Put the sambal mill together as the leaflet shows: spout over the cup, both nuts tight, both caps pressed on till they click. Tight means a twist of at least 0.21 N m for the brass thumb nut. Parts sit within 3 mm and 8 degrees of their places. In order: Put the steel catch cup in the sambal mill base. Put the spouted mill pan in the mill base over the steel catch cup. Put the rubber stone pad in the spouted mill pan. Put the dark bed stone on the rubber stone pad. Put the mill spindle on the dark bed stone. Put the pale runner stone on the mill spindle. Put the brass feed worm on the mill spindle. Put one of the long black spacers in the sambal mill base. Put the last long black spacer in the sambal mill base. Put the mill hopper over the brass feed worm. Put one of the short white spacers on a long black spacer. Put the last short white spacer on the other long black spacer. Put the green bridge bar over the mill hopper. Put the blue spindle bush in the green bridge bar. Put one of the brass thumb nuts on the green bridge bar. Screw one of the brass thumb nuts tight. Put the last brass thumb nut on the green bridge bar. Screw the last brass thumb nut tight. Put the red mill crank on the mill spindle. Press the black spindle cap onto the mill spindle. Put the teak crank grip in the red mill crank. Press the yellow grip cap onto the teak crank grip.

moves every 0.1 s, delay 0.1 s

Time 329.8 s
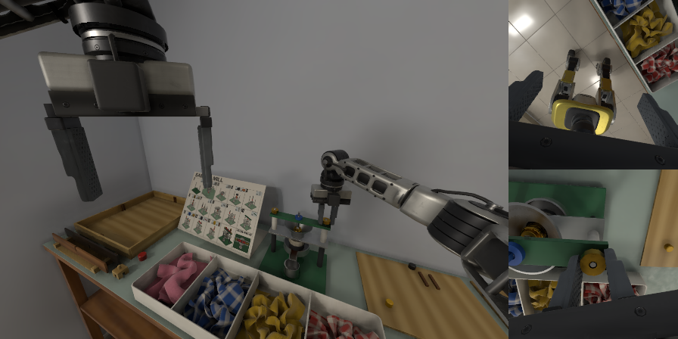C518 R560587375500600500598500479026e590545311 L470521297500600500595500531110e415500266

R500500502501554500500e500497501
R501500502501554500500
R501500502501554500500
R501500502500554500500
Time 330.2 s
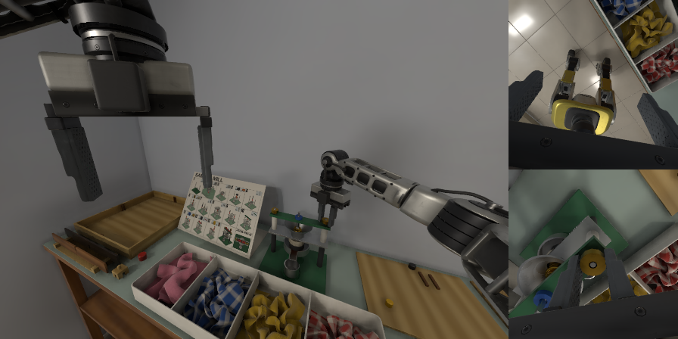C518 R560587375500600500551500414026e590545311 L470521297500600500595500531110e415500266

R501500502500554500500
R501500502501554500500
R501500501501554500500
R501500501500550500514
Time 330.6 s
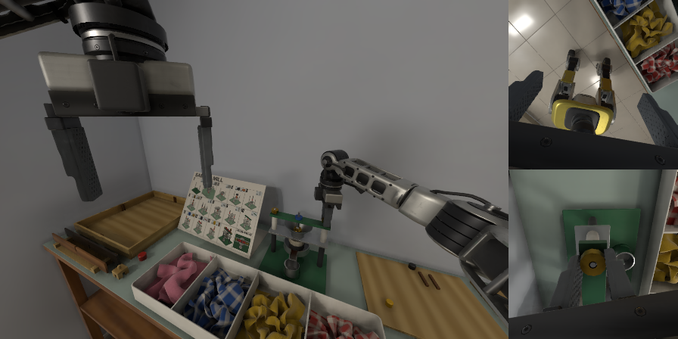C518 R560587375500600500471500404026e590546311 L470521297500600500595500530110e415500266

R501500501500531500508
R501500501501511500500
hold
R500500500500500500500
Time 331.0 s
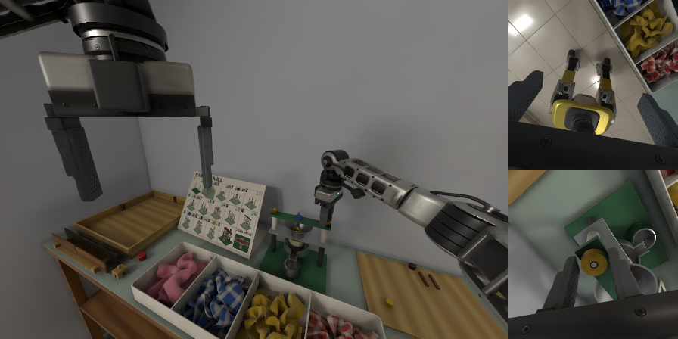C518 R560587376500600500430500429034e590546311 L470521297500600500595500530110e415500265

hold
hold
R500500500500478500500
R500500500500456500500
R500499500500449500500
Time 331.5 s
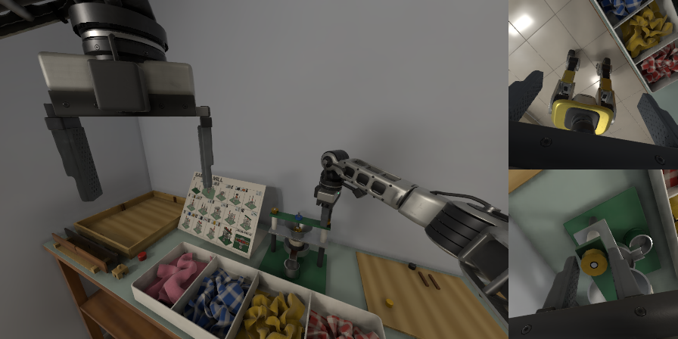C518 R560587376500600500448500415034e590546311 L470521297500600500595500530110e415500265

R500499500500449500500
R500500500500449500500
R500501500500449500500
R500501500501449500500
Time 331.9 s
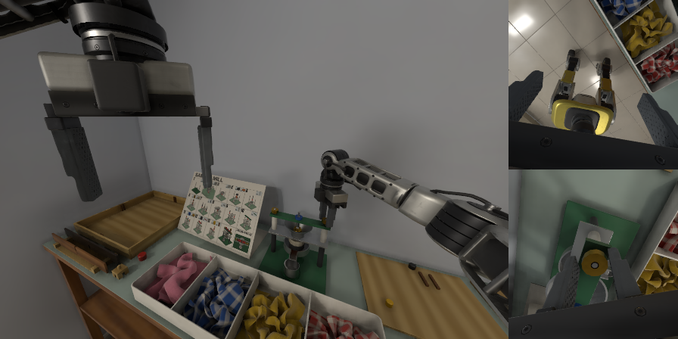C518 R560587376500600500523500403034e590545311 L470521297500600500595500530110e415500265

R501500500501449500500
R501499500500449500500
R500500500500449500500
R499500500500449500500
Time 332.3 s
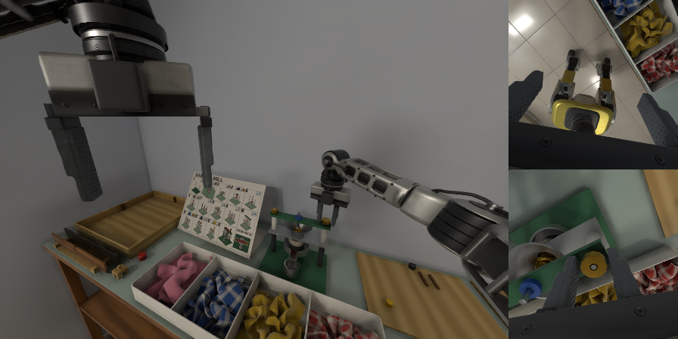C518 R560587376499600500585501447034e590545311 L470521297500600500595500531110e415500265

R500500500500449499500
R500500500500448500500
R500500500500448500500
R500500500501449500500
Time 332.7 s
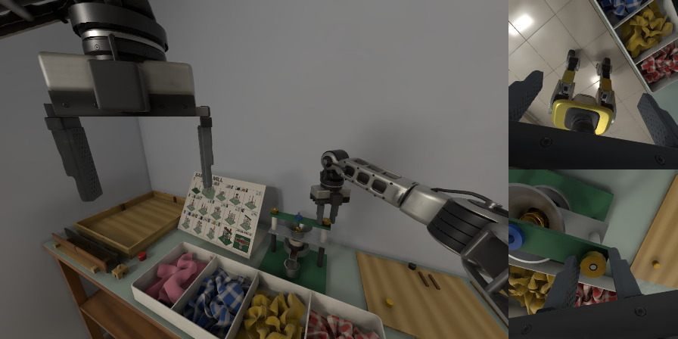C518 R560587376500600500597500524034e590544311 L470521297500600500595500531110e415500265

R500500500501449500500
R500500499500449500500
R500500500500449500500
R500500500500449500500
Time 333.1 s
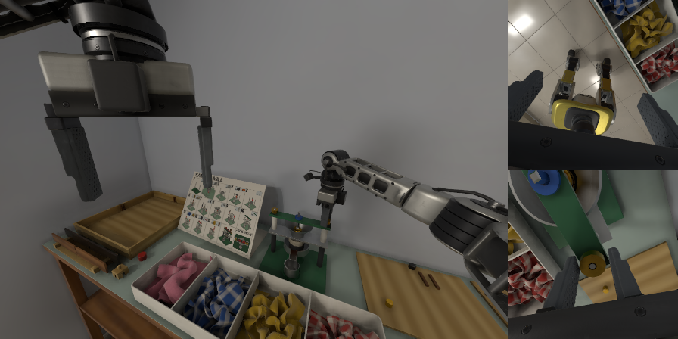C518 R560587375500600500552500585034e591544311 L470521297500600500595500531110e415500265

R500500500500449500500
R500500500500449500500
R500500501500449499500
R500500500500449499500
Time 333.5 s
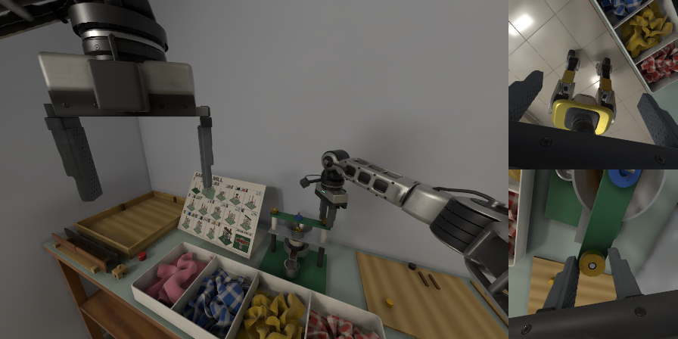C518 R560587375500600500477500597034e591544311 L470521297500600500595500530110e415500265

R500500500500449500500
R500500500500449500500
R500500500500449500500
R500500500500449500500
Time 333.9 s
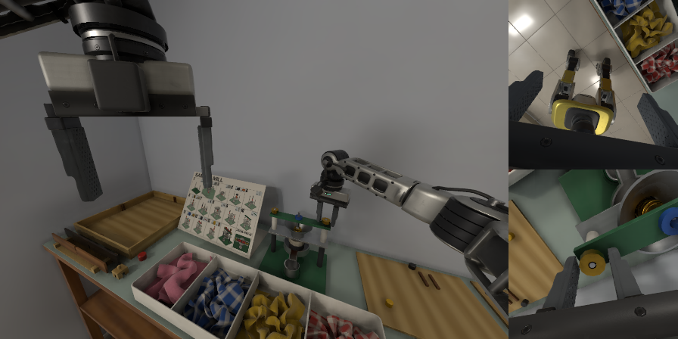C518 R560587375500600500415500553034e590543311 L470521297500600500595500531110e415500265

R500500500500452500500
R500500500500470500500
R500500500500490500500
hold
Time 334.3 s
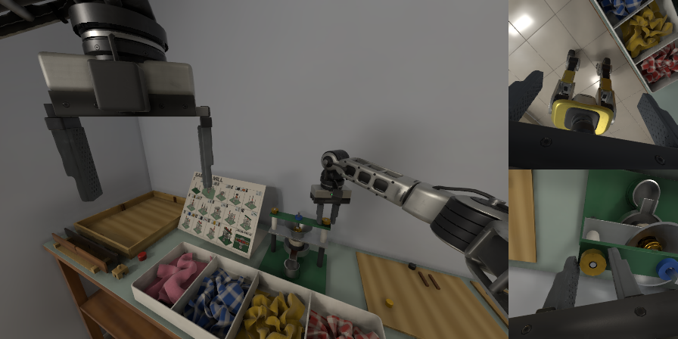C518 R560587375500600500400500499034e591543311 L470521297500600500595500530110e415500265

R500500500500500500465
hold
hold
hold
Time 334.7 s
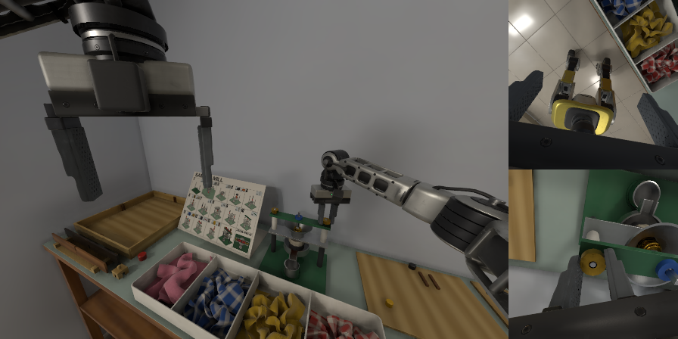C518 R560587375500600500400500499026e591543311 L470521297500600500595500530110e415500265

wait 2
R500501500500508500500
R500501500500518500500
R500501500500533500500
R500501500500547500500
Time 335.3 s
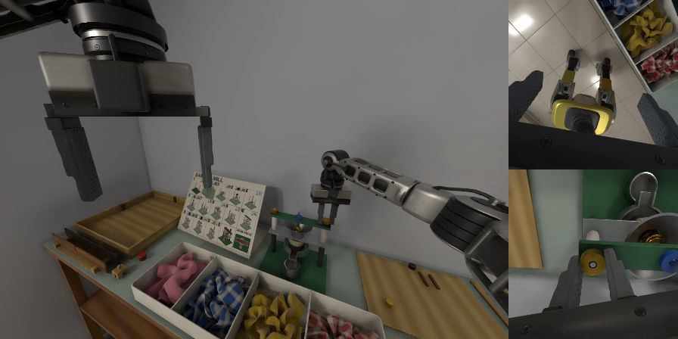C518 R560587376500600500402500519026e591543311 L470521297500600500595500531110e415500265

R500501500500553500500e500497501
R499501500500554500500
R499501500500554501500
R499501500500553501500
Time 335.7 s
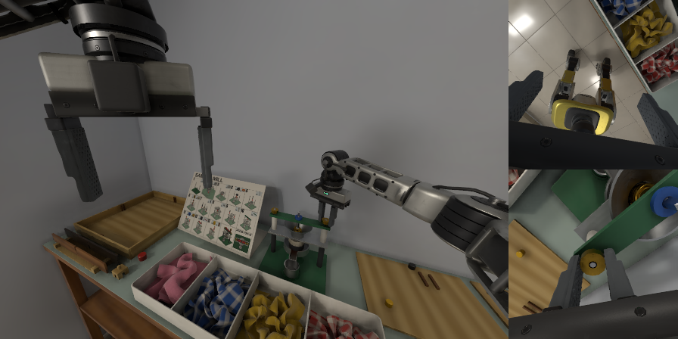C518 R560587375500600500445500584026e591543311 L470521297500600500595500530110e415500266

R499501501500553500500
R499501501500554500500
R499501501500554501500
R499501501500554501500
